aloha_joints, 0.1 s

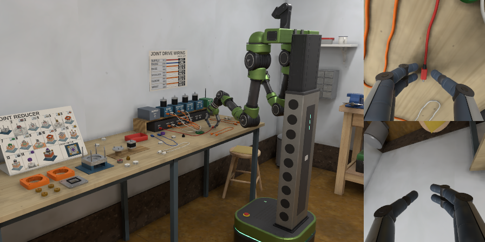R joints 23 3 137 -46 -80 -97, 494 -495 1091, 69 -41 -60, 33 91 -23, 24, tips 0 -21 145, 12 20 147, -12 20 146. L joints -22 1 112 -26 -83 -136, 499 96 844, 2 -4 -100, 91 41 0, 25, tips 0 21 146, 12 -20 146, -12 -20 146. Torso joints 599. Base. Camera -926 1965 1443, 66 -71 -24, -73 -68 0
[-0.390, 0.026, 1.951, -0.462, -1.441, -2.379, 0.19, 0.000, 0.021, 0.146, 0.012, -0.020, 0.146, -0.012, -0.020, 0.146, 0.399, 0.052, 2.398, -0.798, -1.398, -1.701, 0.19, 0.000, -0.021, 0.145, 0.012, 0.020, 0.147, -0.012, 0.020, 0.146, 0.599, 0.000, 0.000, 0.000]

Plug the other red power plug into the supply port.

[-0.390, 0.017, 1.934, -0.464, -1.415, -2.366, 0.20, 0.000, 0.022, 0.146, 0.012, -0.021, 0.147, -0.012, -0.021, 0.146, 0.398, 0.052, 2.398, -0.798, -1.398, -1.701, 0.20, 0.000, -0.021, 0.145, 0.012, 0.021, 0.147, -0.012, 0.020, 0.147, 0.599, 0.000, 0.000, 0.000]
